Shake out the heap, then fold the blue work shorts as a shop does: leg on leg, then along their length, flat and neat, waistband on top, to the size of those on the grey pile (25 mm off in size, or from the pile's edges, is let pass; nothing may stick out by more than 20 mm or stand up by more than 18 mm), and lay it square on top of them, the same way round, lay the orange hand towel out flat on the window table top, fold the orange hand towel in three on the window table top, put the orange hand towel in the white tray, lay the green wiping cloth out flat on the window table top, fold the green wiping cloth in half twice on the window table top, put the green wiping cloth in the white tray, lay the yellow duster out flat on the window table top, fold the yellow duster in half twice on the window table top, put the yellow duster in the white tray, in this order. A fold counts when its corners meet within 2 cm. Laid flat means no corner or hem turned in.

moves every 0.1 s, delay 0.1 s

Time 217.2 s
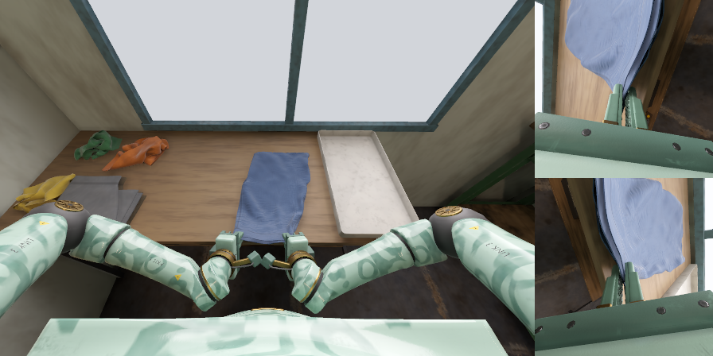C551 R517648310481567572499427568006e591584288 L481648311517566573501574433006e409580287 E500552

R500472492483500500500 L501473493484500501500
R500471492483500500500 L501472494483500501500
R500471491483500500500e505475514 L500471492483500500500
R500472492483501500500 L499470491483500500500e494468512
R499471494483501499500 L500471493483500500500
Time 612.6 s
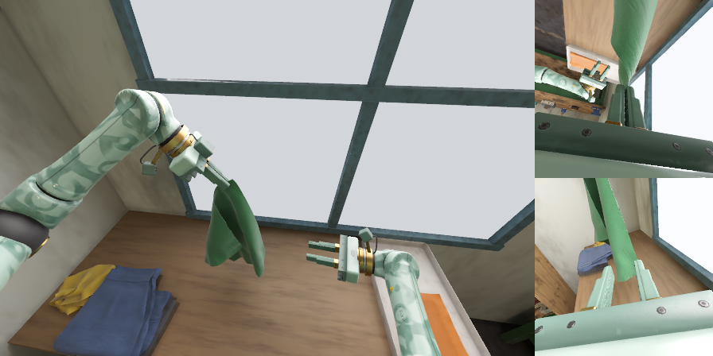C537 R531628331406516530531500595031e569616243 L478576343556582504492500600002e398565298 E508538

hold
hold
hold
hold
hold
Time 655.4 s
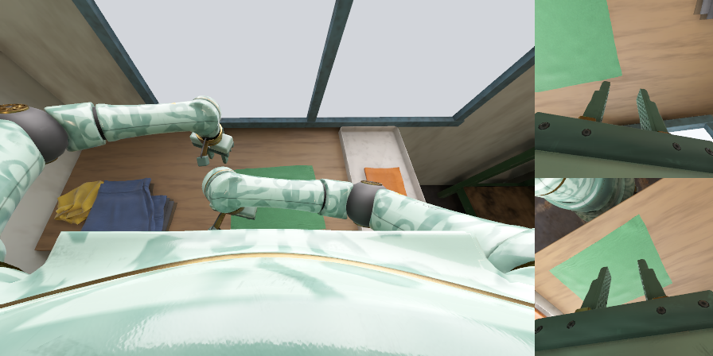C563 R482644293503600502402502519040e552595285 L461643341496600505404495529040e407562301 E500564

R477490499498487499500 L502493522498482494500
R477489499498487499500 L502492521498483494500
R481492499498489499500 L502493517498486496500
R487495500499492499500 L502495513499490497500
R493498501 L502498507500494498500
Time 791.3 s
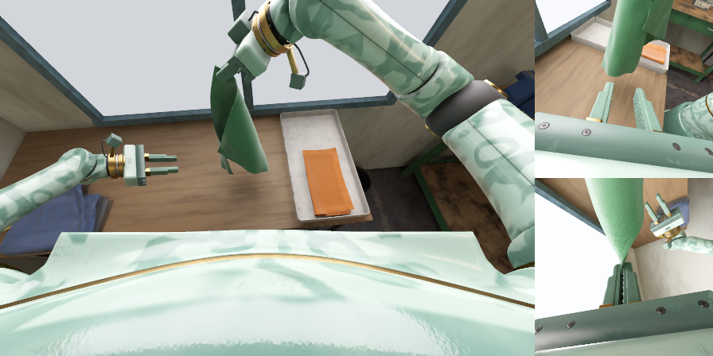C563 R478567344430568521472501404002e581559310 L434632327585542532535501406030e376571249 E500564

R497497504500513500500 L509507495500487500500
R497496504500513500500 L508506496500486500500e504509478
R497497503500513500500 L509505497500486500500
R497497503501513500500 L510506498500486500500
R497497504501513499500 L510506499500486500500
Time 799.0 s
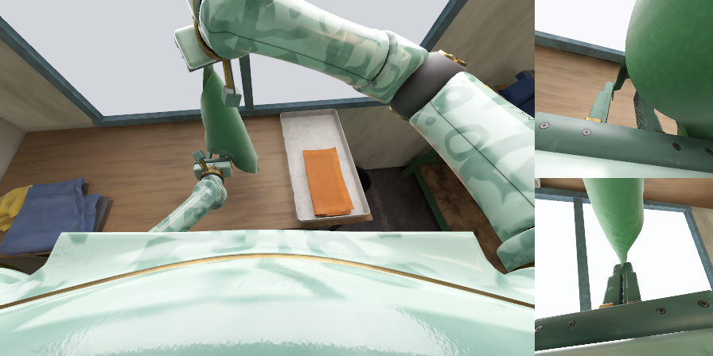C563 R472563351463568563414501448002e561551315 L458646353489534593599501512031e422608244 E500564

L499501503
hold
hold
hold
hold
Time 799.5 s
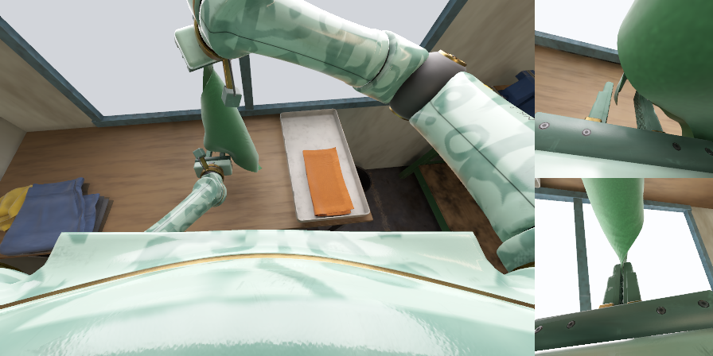C563 R472563351463568563414501448002e561551315 L457647354489534593599501512031e422608246 E500564

hold
hold
hold
hold
hold
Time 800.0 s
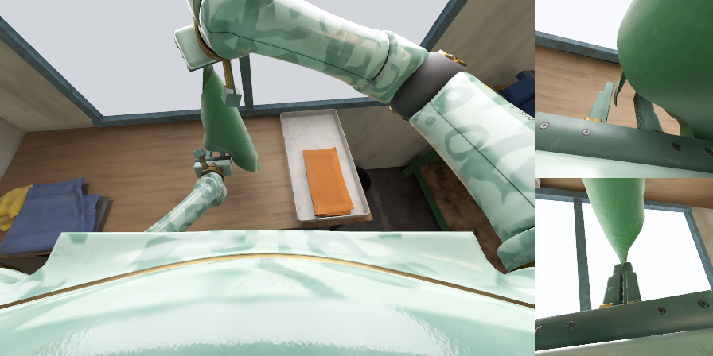C563 R472563351463568563414501448002e561551315 L457647354489534593599501512031e422608246 E500564

hold
hold
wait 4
L500499500501500500489
hold
hold
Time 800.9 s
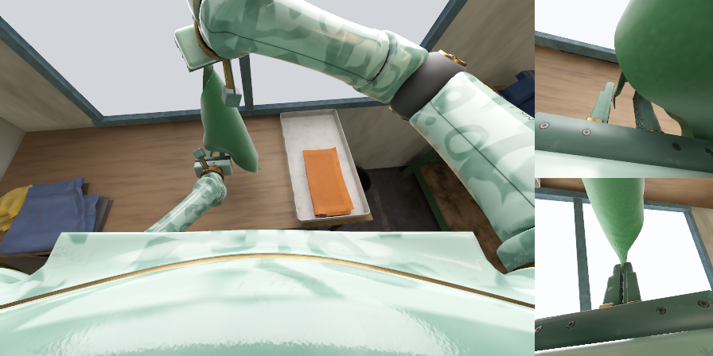C563 R472563351463568563414501448002e561551315 L457647354489534593599501512020e422608246 E500564

hold
L501500499500500500491
hold
L500500500
L500500500500500500496
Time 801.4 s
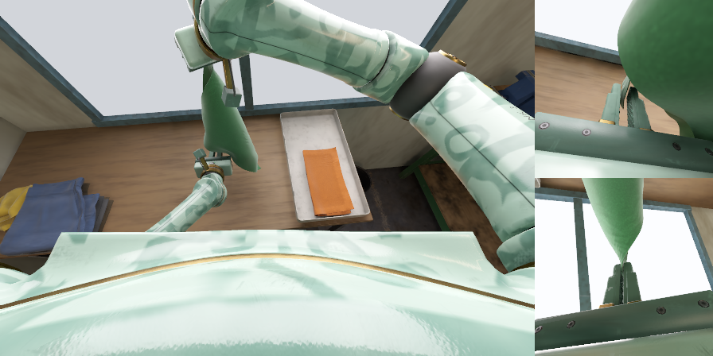C563 R472563351463568563414501448002e561551315 L457647354489534594599501512011e423608246 E500564

hold
L500499500500500500495
hold
hold
hold
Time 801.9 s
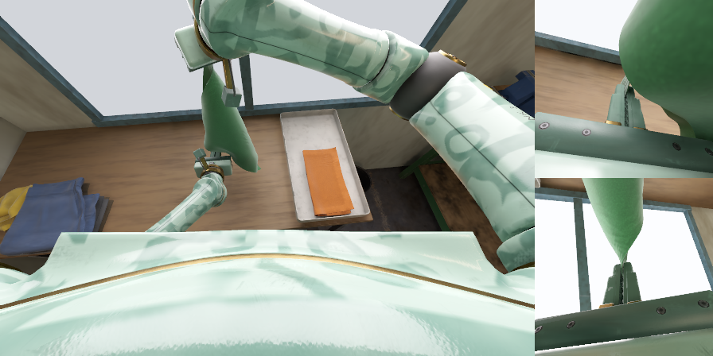C563 R472563351463568563414501448002e561551315 L457647354489534593599501512002e423608246 E500564

hold
hold
L500500499
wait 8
Re506478504
Re511455507
Re511445506
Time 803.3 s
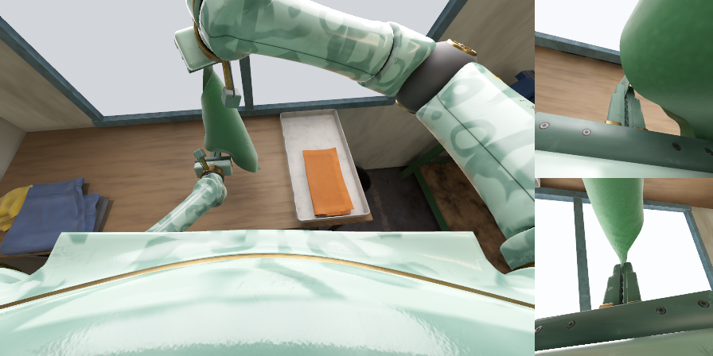C563 R472563351463567564414501448002e562548315 L457648354489534594599501512002e423608246 E500564

R500499499e506445502
Re502446498 Le501498500
Re498446494
Re494448490
R501499499e490448486
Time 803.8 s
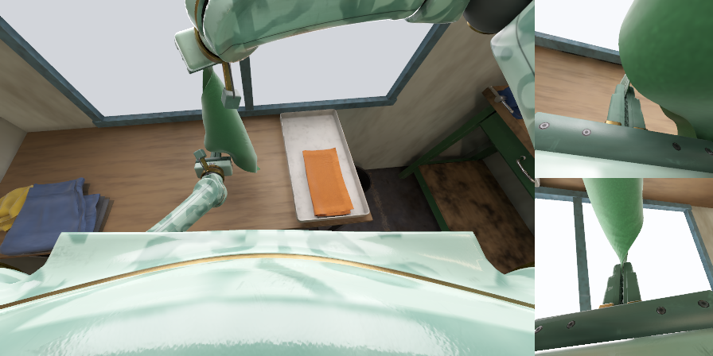C563 R472563351462567564414501448002e564519316 L457648354489534593599501512002e423607246 E500564

Re486450483
Re481453480
Re477456476
Re474460473
Re471464471
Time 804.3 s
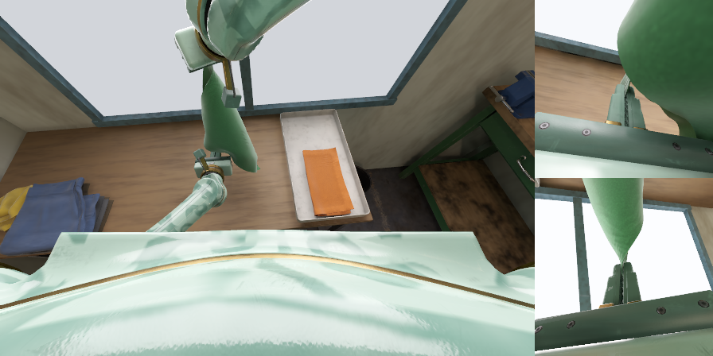C563 R472563351462567564414501448002e556493306 L457647354489534593599501512002e423608246 E500564

Re468469469
Re466474468
Re466480467
Re467486469
R500500500e470491472
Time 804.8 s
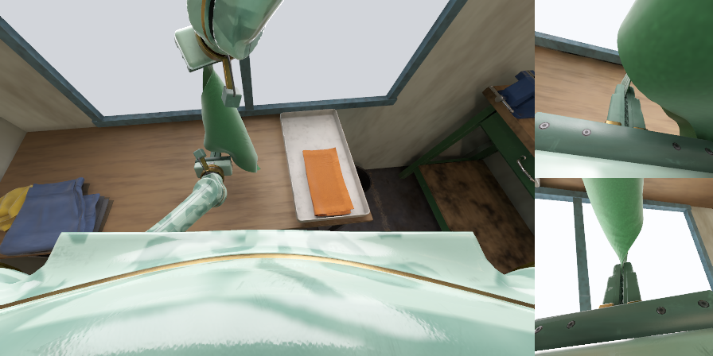C563 R472563351462568563414501448002e540478290 L457647354489534593599501512002e423608246 E500564

R502500500e479495480 L500499500500501500500
R504501500500498500500 L500498500499504500500
R506501500500496500500 L499496500499508500500
R509502502500495500500 L499495500500513500500
R510503502500494500500 L499495500500516500500
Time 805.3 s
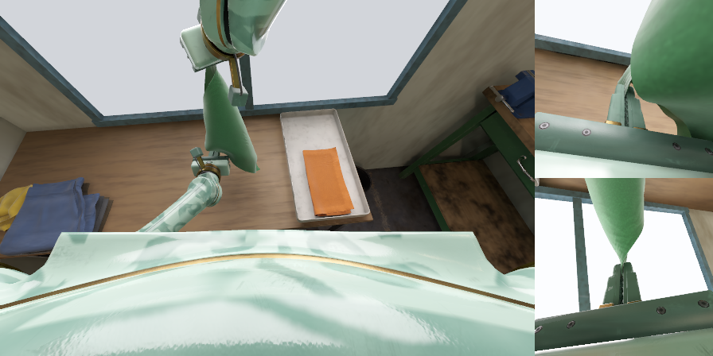C563 R474563352460568562416501445002e534475284 L457646354496534594600501504002e419607246 E500564

R510503501501494501500 L498495499499517500500
R511502502501494501500 L498495498499518500500
R512503502501494501500 L498495498499518500500
R512503502500493500500 L498496497499518500500
R512502502500493500500 L497495497499518500500
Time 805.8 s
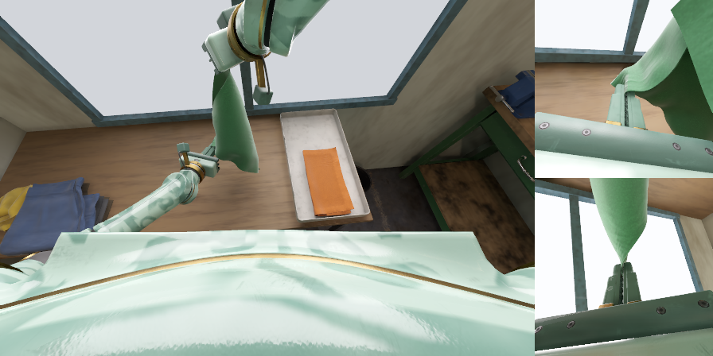C563 R479565353453566558423501436002e548478293 L456644354525536590596501473002e402599249 E500564

R512501502500493501500 L497495497499518500500
R511502501501494501500 L497495497499517500500
R512502502501494501500 L498494498500517500500
R512503502501494501500 L498494497500518501500
R513504502500494501500 L498493498499518501500
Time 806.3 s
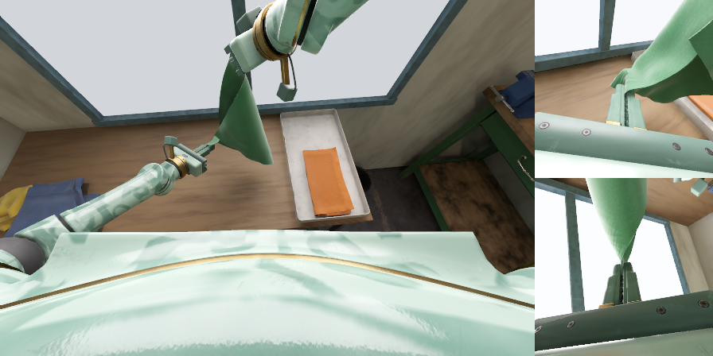C563 R486566354445565552431501427002e561482298 L455641352552536577583501444002e392590254 E500564

R513505501500494501500 L499493499499517501500
R514505501501494501500 L501492500499517501500
R515505501501495501500 L501492501499517501500
R516505501501495502500 L500492501499517501500e503495514
R515505502501495502500 L501493499499518501500
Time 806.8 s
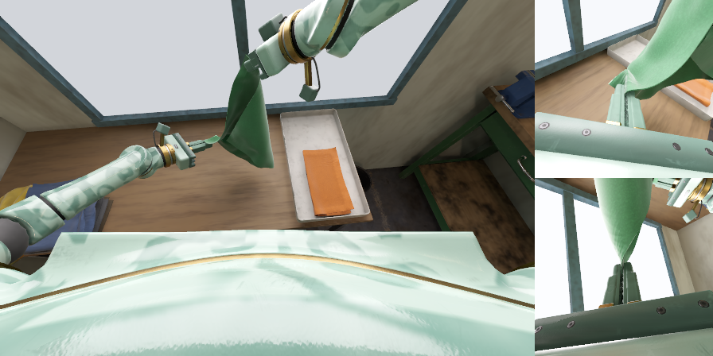C563 R493569355439564547439501421002e575488302 L455637352572539557561501421002e388583261 E500564

R514506502501494502500 L501493498500518501500
R514506502501494501500 L501492499500517501500
R515505502501495501500 L500491499499517501500
R515505501501495502500 L500491499499517501500e510498519
R516506500501495502500 L499492499499517502500
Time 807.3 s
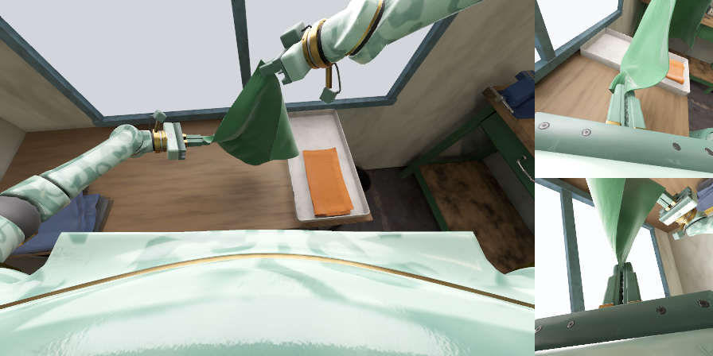C563 R501572356433561542447501415002e588496304 L455633351586541531534501406002e391581270 E500564

R517507501501494502500 L500492500500516503500
R517509502501494502500 L500490501500513505500
R518513502501494503500 L501489503501508510500
R520515502502493504500 L502487505503504514500
R524516502502492504500 L504485506504503516500
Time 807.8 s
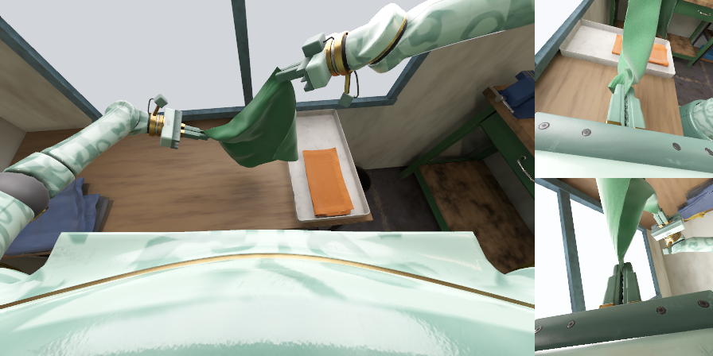C563 R510578357426557536457500410002e601507303 L455629352585551512512504401002e394578279 E500564

R526517502502493504500 L504484506503502516500
R525518502501493504500 L503484506503501517500
R524517503501493504500 L503484506504501517500
R524516503502493504500 L503484506504501516500
R524517504504493504500 L504484506504500516500
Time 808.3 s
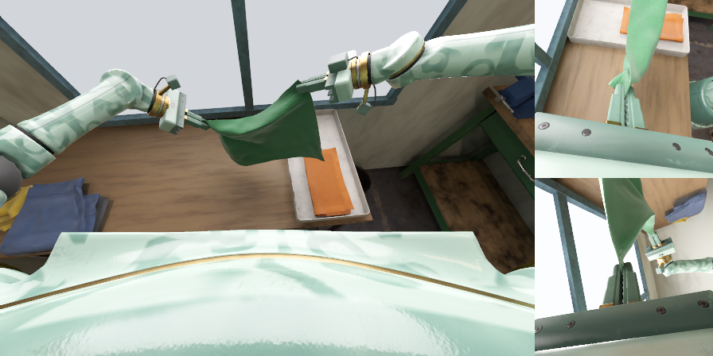C563 R523587359418551527470501405002e613526298 L456620356566573514507513401002e390568284 E500564

R522517505505494503500 L506483505504499516500
R521517506506494503500 L506483505503498516500
R520518506507494503500 L506483505503498517500
R520519505507494503500 L507483506504498517500
R521519505507494502500 L508483505504498516500
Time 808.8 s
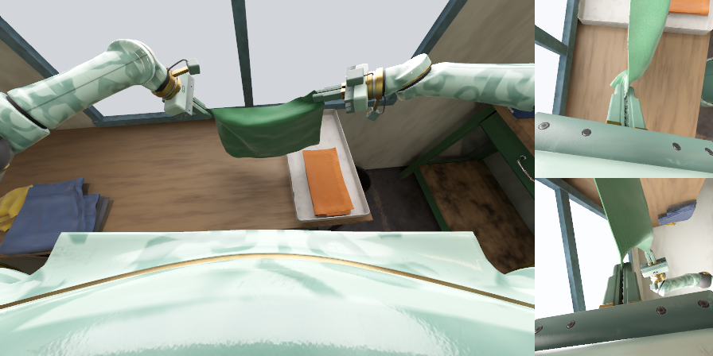C563 R535597362412543521481509402002e617541295 L459612359541589521504521402002e391559291 E500564

R520517504507495502500 L507484504504497515500
R515513503505496502500 L505487504503498512500
R510509503503497501500 L504492503502499508500
R504504502502499500500 L502496501
R501501500
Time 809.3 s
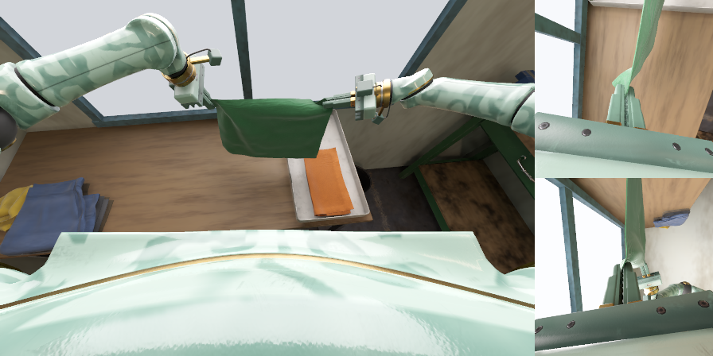C563 R543604364409538518488518402002e615549294 L462606361521594527502527404002e397552298 E500564

L499499499500500500500
hold
hold
hold
hold
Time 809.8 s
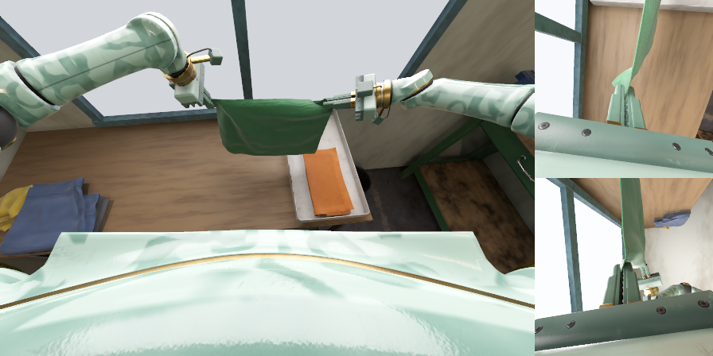C563 R543604364409538518488518402002e616550294 L462605361520594527502527404002e397552298 E500564

hold
hold
hold
B500501500
B501508502
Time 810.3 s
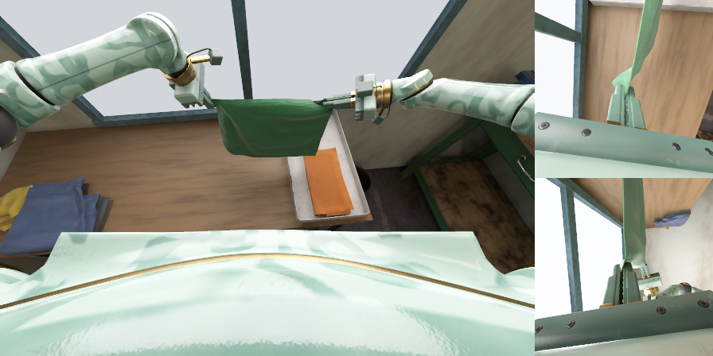C563 R543604364409538518488518402002e616550294 L462605361520594527502527404002e397552298 E500564

B504520505
L497500500 B507533508
B509543510
B511551512
B512557514
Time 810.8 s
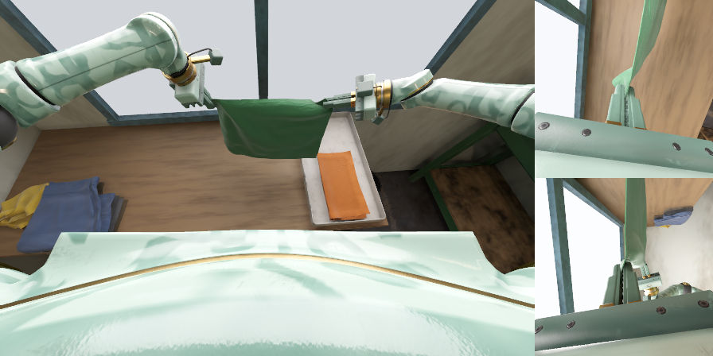C563 R543604364409538518488518402002e619550293 L462606361520594527502527404002e400552298 E500564

B513560514
B513559514
B511555514
B510549512
B509540509
